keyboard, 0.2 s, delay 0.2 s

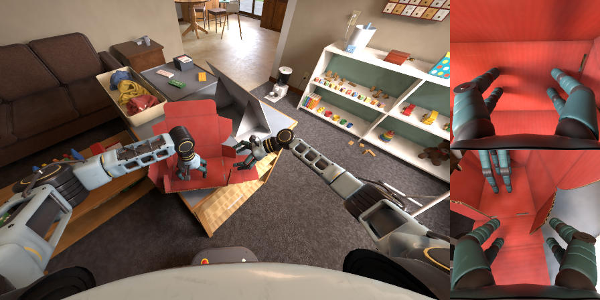R 56 559 383, -83 56 0, -1 -1 100, 76, tips 18 -46 131, 19 46 131, -19 46 131, -19 -45 131. L -137 578 316, 0 100 1, -100 0 -10, 79, tips 19 49 131, 19 -47 131, -19 -47 131, -19 47 131. Base. Head -3 53. Camera 1415, 0 80 61, 100 0 0

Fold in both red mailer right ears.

R> a4 s11 q2 L> z3
